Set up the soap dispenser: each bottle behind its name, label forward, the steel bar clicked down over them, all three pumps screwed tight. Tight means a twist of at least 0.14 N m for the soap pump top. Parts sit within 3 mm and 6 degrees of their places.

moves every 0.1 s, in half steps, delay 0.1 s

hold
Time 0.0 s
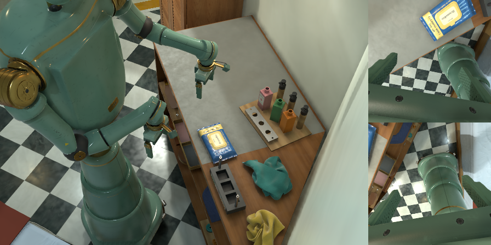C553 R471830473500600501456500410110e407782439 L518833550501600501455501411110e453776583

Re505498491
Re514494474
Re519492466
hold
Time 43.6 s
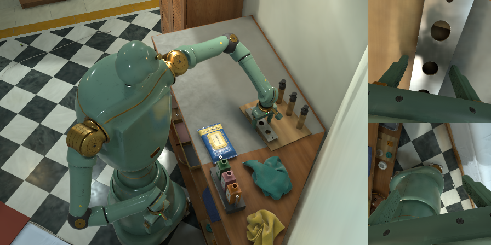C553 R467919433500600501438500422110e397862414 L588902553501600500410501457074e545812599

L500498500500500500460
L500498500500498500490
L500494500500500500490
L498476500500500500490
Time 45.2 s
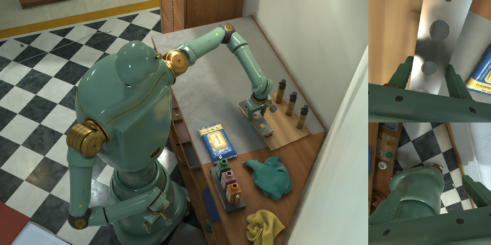C553 R467919433500600501438500422110e397862414 L579883548501600500410501457056e541804605

L462440413502506500500
L456434396500506500500e539516448
L453438382500506500500e550516429
L448446372500506502500
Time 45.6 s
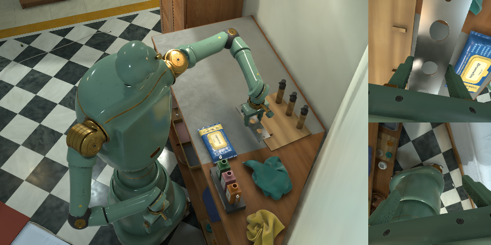C553 R467919433500600500438500422110e397862414 L571872531502600500408502460056e546806598

L446464372500506502500
L446482374498506500500
L442494373498508500500
L442500373
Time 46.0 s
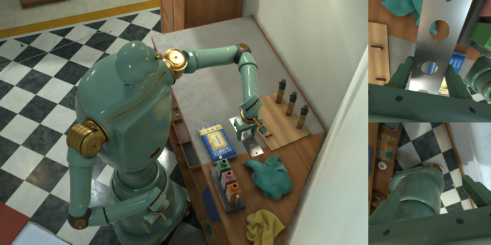C553 R467919433500600500438500422110e397862414 L562864508501600500407501463056e557811576

L442504375500506500500
L443504379498506500500
L448504390498506500500
L457504407498504500500
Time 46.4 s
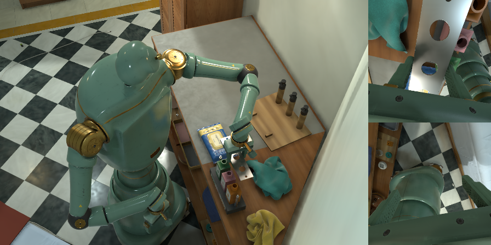C553 R467919433500600500438500422110e397862414 L548865477501600501405501468056e561813548

L475502446
hold
L500500500
hold
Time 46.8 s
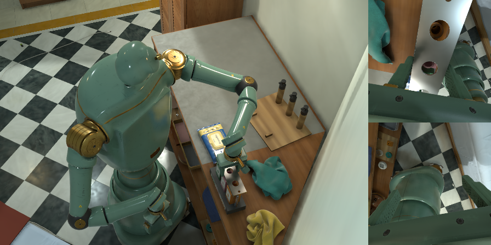C553 R467919433500600501438500422110e397862414 L542865464501600500405501470056e559813534

L500500502
L500508502
L498518504
L499524506e496524504
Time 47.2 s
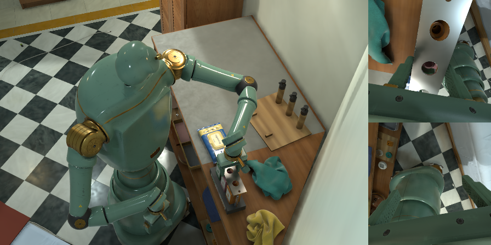C553 R467919433500600501438500422110e397862414 L542866465501600500405501470056e559814535

L498522504500502500500
L498512502
hold
hold
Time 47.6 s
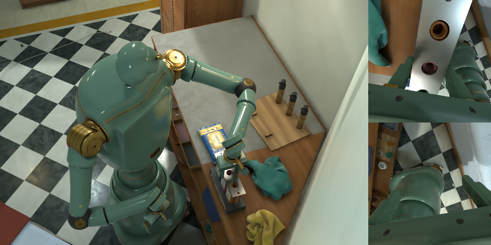C553 R467919433500600501438500422110e397862414 L542871465501600500404501471056e558818536

hold
L498500504
L497502506
L497508506
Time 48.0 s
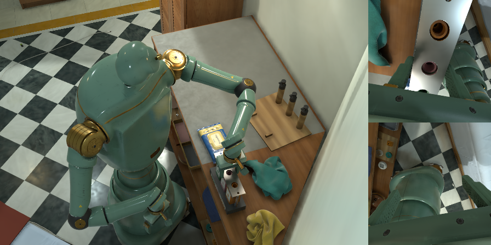C553 R467919433500600501438500422110e397862414 L542871466501600500404501471056e558818536

L498512504
L498510502
hold
hold
L500500500
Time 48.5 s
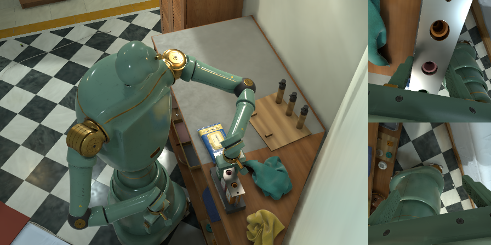C553 R467919433500600501438500422110e397862414 L541872466501600500404501471056e558819536

L500492498
L500490498
hold
hold
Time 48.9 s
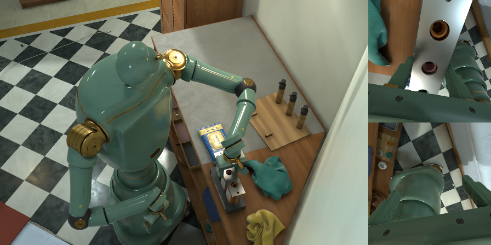C553 R467919433500600501438500422110e397862414 L542871466501600500404501471056e558818536

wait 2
L500502502
L500508502
L500514500
hold
